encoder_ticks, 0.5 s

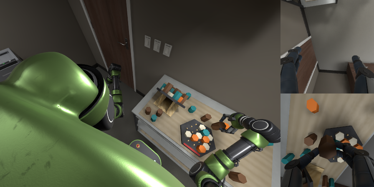R joints 15 14 111 28 -92 149, 566 -282 193, 2 6 -100, -89 -45 -5, 38, tips 0 -27 144, 12 28 146, -12 28 146. L joints 45 17 89 -37 -114 -64, 389 621 87, 15 19 -97, -98 18 -11, 126, tips 0 75 145, 12 -74 147, -12 -74 147. Torso joints 717. Base. Camera 89 45 849, 43 34 -84, 62 -78 0
2213,2210,3317,2370,1004,3743,38,0,-27,144,12,28,146,-12,28,146,2563,2245,3063,1630,752,1324,126,0,75,145,12,-74,147,-12,-74,147,717,0,0,2048

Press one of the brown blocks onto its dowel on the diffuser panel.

2195,2176,3338,2343,998,3711,23,0,0,134,12,5,139,-12,4,139,2562,2246,3063,1630,753,1324,126,0,75,145,12,-74,147,-12,-74,147,717,0,0,2048
